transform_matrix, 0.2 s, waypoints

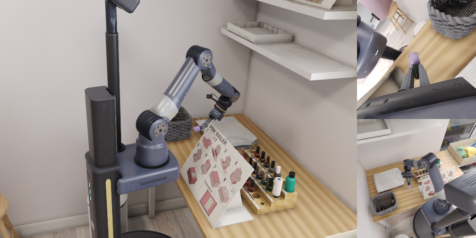R 426 160 181, -55 20 -81, 61 76 -23, 15. Base. Camera -482 -1271 1034, 42 80 -44, 89 -45 4
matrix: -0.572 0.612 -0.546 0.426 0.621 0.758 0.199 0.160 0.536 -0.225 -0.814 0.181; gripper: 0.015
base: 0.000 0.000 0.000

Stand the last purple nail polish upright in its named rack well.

matrix: -0.569 0.666 -0.482 0.446 0.709 0.695 0.124 0.138 0.417 -0.271 -0.868 0.209; gripper: 0.010
